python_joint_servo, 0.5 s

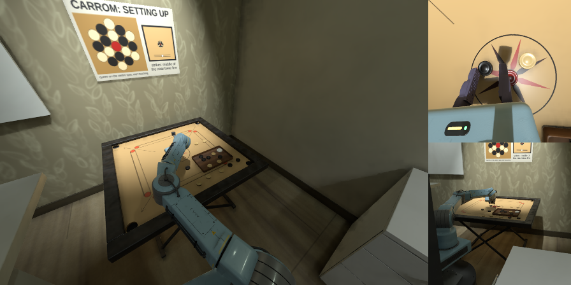R joints -34 84 -85 61 -42 -72 -38, 848 124 538, 65 24 -72, 35 -94 0, 37. Torso joints 126. Base. Camera 22 152 1132, 77 -30 -56, -36 -93 0
arm.servo_j([-0.589, 1.463, -1.488, 1.072, -0.730, -1.258, -0.660])
arm.gripper.move(0.037)
torso.move(0.126)
base.move(0.000, 0.000, 0.000)

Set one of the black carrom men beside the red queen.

arm.servo_j([-0.600, 1.472, -1.491, 1.042, -0.749, -1.230, -0.630])
